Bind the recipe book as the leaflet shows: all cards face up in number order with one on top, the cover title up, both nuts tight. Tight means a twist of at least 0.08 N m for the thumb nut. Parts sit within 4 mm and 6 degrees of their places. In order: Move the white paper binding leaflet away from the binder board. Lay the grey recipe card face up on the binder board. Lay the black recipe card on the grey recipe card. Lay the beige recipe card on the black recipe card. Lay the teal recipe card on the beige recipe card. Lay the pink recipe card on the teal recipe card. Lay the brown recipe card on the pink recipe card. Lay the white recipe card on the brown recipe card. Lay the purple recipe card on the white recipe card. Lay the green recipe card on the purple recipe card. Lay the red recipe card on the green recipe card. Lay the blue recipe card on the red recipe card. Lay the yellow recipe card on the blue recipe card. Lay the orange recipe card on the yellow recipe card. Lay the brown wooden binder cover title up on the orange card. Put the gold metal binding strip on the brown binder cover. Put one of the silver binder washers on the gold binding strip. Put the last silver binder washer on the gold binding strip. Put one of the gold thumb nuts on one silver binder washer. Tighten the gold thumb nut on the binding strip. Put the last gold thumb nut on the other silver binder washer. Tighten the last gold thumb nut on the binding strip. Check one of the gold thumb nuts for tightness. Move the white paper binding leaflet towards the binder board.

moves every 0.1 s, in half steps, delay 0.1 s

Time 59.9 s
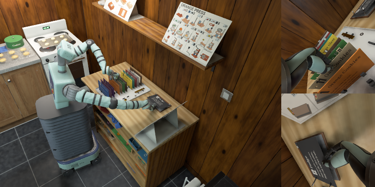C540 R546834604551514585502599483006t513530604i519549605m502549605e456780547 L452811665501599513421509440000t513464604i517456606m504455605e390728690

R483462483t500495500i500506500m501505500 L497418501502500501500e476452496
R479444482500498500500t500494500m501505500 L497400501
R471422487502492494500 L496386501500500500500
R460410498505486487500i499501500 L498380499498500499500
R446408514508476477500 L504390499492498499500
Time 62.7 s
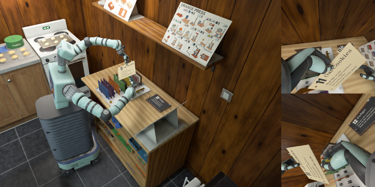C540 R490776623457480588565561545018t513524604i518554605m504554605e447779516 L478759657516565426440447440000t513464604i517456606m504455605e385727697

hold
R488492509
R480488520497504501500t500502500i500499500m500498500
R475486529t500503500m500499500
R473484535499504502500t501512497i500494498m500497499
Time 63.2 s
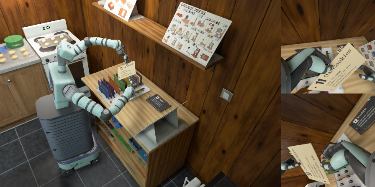C540 R488776625459480589566561544017t513524604i518554605m504554605e447777516 L478759657516565426440447440000t512464604i517456606m502456604e385727697

R480488531t500501500i500499500m499500500
R488492521t501507498i500496499m500497499
Rt499497502i500503502m500499501
R495496502t499501501i500498501m500496501
Ri500498501
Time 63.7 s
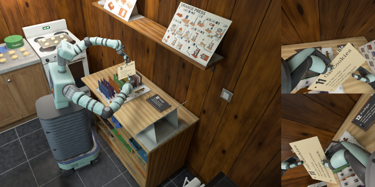C540 R484774632460480590566562543008t513531603i518550604m503552604e449774518 L478759657516565426440447440000t512464604i517456606m502456604e385727697

Rt500504500i500495500m500495500
Rt500504500i500495500m500494500
Rt500504500i500495500m500494500
Rt500504500i500494500m500495500
Rt501507497i500495498m500498498 Lt503475487i499521489m502508496
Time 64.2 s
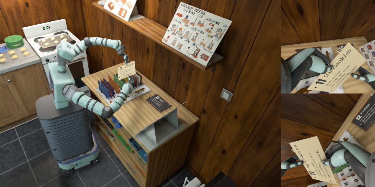C540 R484774632460480590566562543000t513533605i518546606m503545606e449774518 L478759657516565426440447440000t512464604i517456606m502456604e385727697

Rt502518492i499489494m501495496
Rt504527485i499484490m501492494
Rt504527485m501491495
Ri499483491m500490495 L496496501t502481491i499516492m501507496
Rt503525487 Lt500493498i500506498m500502499
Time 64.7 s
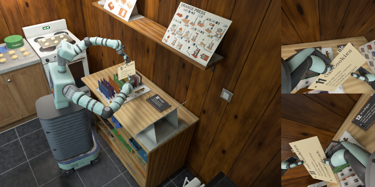C540 R484773632460480590566562543000t513536603i516544604m504545605e449774518 L478760657516565426440447440000t513464604i517456606m503455605e385727697

Lt500501500i500499500m500499500
Lt500501500i500498500m499498500
Lt500501500i499498500m500498500
Lt500502500i500498500m500498500
Lt500505499i500494499m500495500
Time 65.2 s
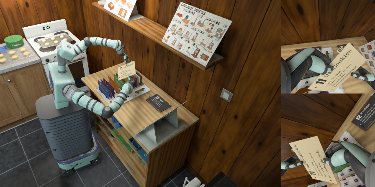C540 R484774632460480590566562543000t513536604i518544605m503544605e449774518 L478759657516565426440447440001t513467604i517454606m503453605e385727697

Lt500505500m500496500
Li500496499
Li500499500
R498496499 L495496502
R500498494 L495492507
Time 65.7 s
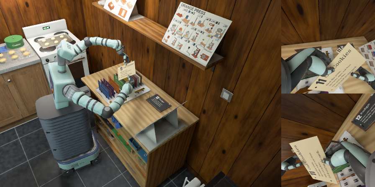C540 R484774632460480590566562543000t513536604i518544605m503544605e449774518 L478759657516565426440447440011t512472604i517449605m503449605e385727697

R505500487497502501500 L493488514
R519508477495508507500 L493486525506502500500
R535518468496514511500 L493490536513504498500
R553530460493522519500 L494502545522506497500
R568538454490530526500 L498518552533510497500
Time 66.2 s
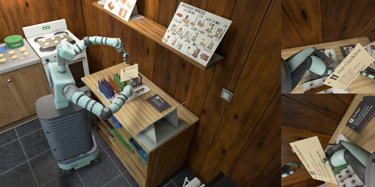C540 R491777625469481593564568536000t513536604i518544605m503544605e448773515 L477758664515570430438451438011t512472604i517449605m503449605e383726698

R580544455489536530500 L501540556546512495500
R589548454486540533500 L503556556555514494500
R589548454485542535500 L506564555558516493500e508508496
R589548454484542537500 L504568555557516495500e508510496
R591548454485542537500 L502570547553514496500e512516496
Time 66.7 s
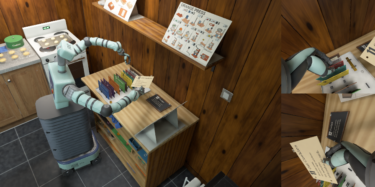C540 R516791613508488599547588507000t513536604i518544605m503544605e449766515 L479773680512594468428486432011t512472604i517449605m503449605e384727699

R590548456485542535500e526478552 L502574541544512495500
R586548463486542533500 L500580530531510496500
R579546471487538531500 L500580519520506497500
R562552486487530525500 L498574510511502498500
R544554501489522517500 L497562503
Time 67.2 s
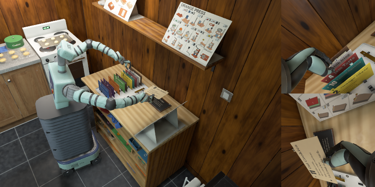C540 R541807602543508590515598484000t513536604i518544605m503544605e455763529 L480795690513599498422509438011t512472604i517449605m503449605e386733699

R524550515495514509500 L496544501
R507544522497508503500 L494528500
R499532521497504501500 L494512498
R496520516
R495508509
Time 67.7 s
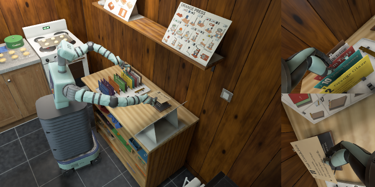C540 R547819605550515585507598479000t513536604i518544605m503544605e457770543 L480804690513599499422509438011t512472604i517449605m503449605e388739700

hold
hold
hold
hold
R496500501501498503500 L497506501
R494508500503496503500 L497516501
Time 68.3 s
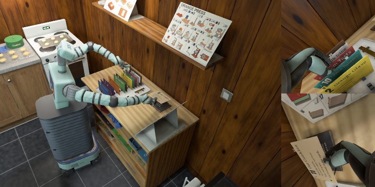C540 R547821606550515585506598479000t513536604i518544605m503544605e457772545 L480804690513599499422509438011t512472604i517449605m503449605e388739700

R494514500504496506500 L497526501
R494518500504496506500 L496530499499502502500
R494518500503496503500 L496526499
R494514500 L496516499
R494510500t503525486i498484492m501489494 L496506501
